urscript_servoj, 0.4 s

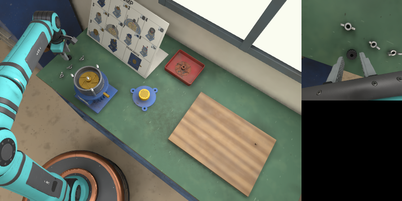R joints -16 7 102 0 70 -90, 692 183 37, 0 0 -100, -96 -28 0, 38. Camera 226 -367 922, 36 8 -93, 27 -96 2
servoj([-0.2816, 0.1284, 1.7827, 0.0012, 1.2235, -1.5710])
rq_move(166)

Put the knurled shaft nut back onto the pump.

servoj([-0.2798, 0.1383, 1.8109, 0.0012, 1.1855, -1.5727])
